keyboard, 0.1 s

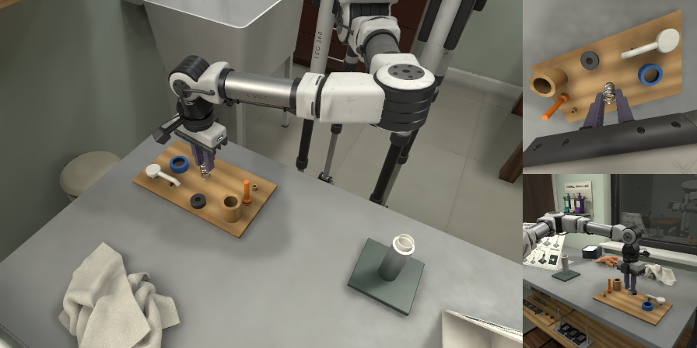R -123 602 568, 0 100 0, -81 0 59, 21. Base. Camera 678, 1 75 66, 100 -1 0

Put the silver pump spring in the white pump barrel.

> d1 r15 s1 x3
